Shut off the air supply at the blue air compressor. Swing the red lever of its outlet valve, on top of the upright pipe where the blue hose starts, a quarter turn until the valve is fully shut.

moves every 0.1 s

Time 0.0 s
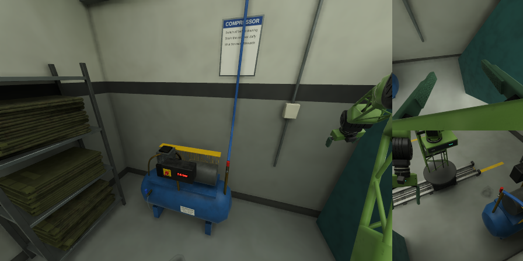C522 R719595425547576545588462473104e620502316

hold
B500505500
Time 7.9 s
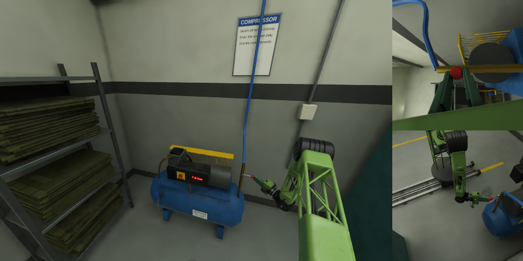C523 R615685457443486581505598521024e637583382

R499504502500500504500
R499504502500500503500
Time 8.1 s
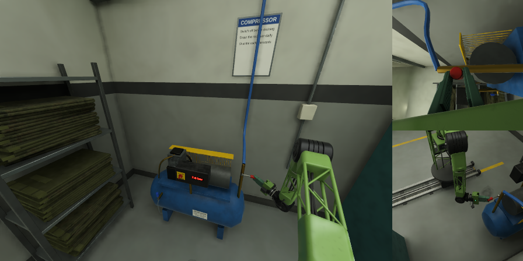C522 R615685458444483581502598522024e637584383

hold
hold
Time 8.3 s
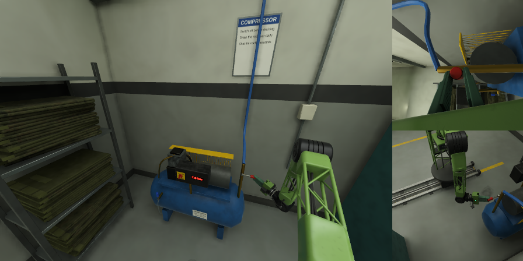C522 R615685458444483581502597522024e637584383

R500504502499500501528
R500503501499500500540
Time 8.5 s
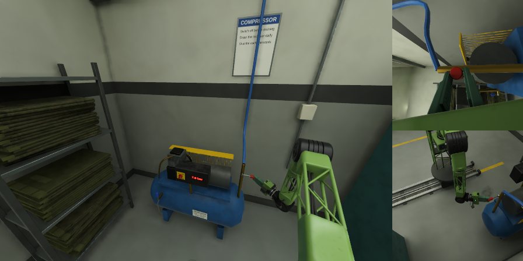C522 R615685458444483581502598522028e637584383

R499502497499500500540
R499499489499500500540
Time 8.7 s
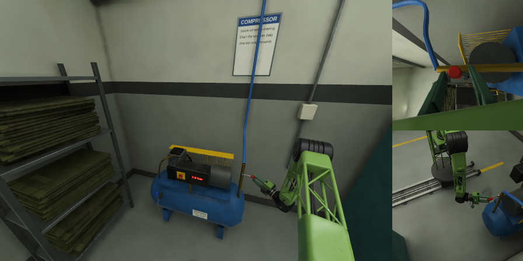C523 R614686457444484581502598521046e637584382

R501497473500500500540
R503495458500500500540
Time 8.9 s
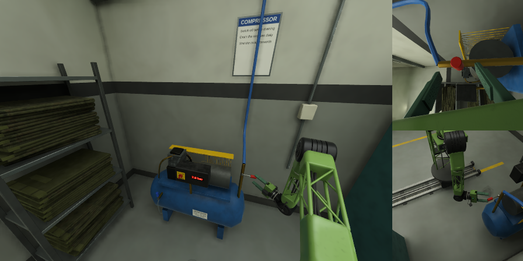C523 R614686452444484581503598521074e639582380

R503489450500500500530
R502486449
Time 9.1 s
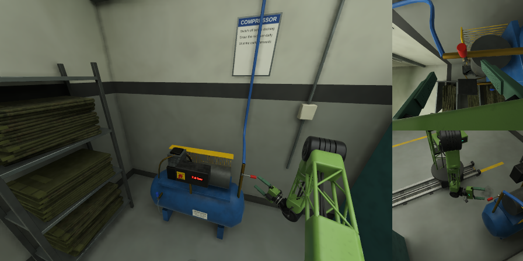C522 R615683438445484582503598521104e642579377

R501486455
R502487465
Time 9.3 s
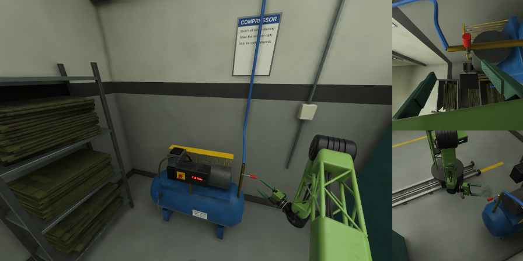C522 R616680431445484582503598521104e646575372

R501492481
R500497494
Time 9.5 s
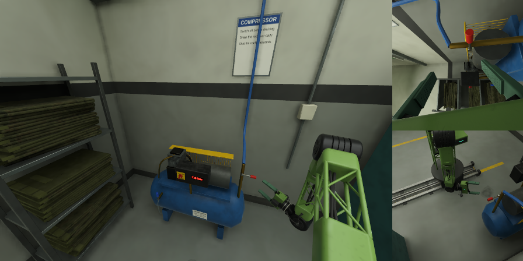C522 R616678426445484582503598521104e648573370

hold
hold
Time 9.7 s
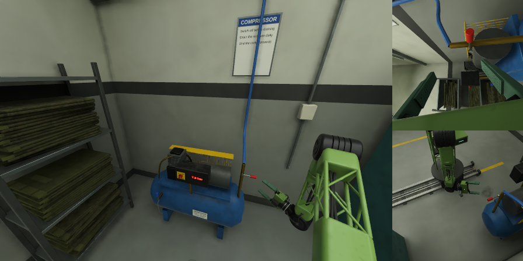C522 R616678426444484582503598521104e648573370

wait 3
R501500500
hold
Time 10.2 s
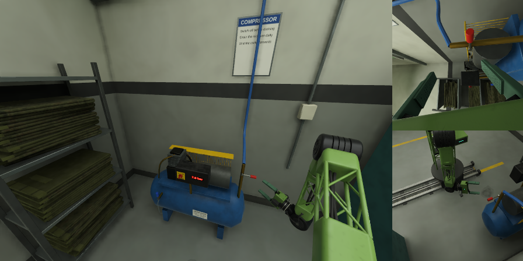C522 R616678426444484581503598521104e648573370

hold
hold
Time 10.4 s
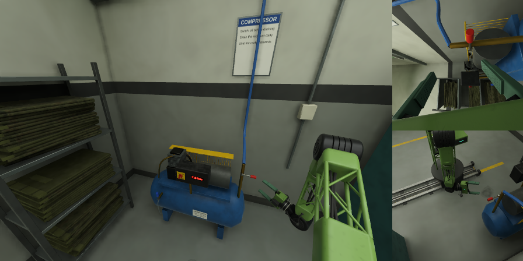C522 R616678426444484581503598521104e648573370

hold
hold
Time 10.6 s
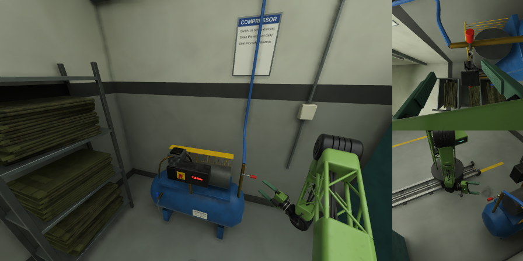C522 R616678426444484581503598521104e648573370

hold
hold
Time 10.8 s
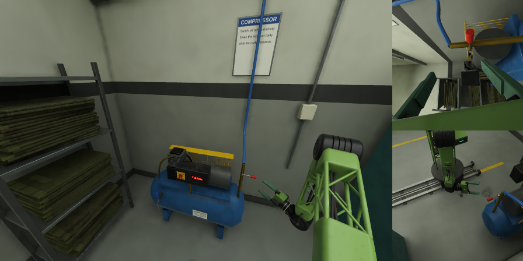C522 R616678426444484581503598521104e648573370

hold
hold
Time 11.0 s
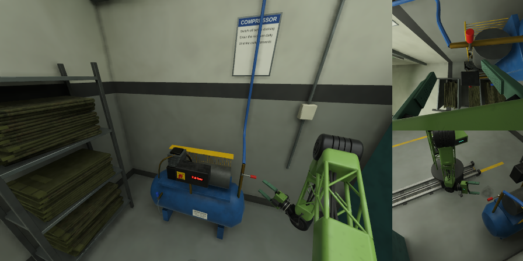C522 R616678426444484581503598521104e648573370

done
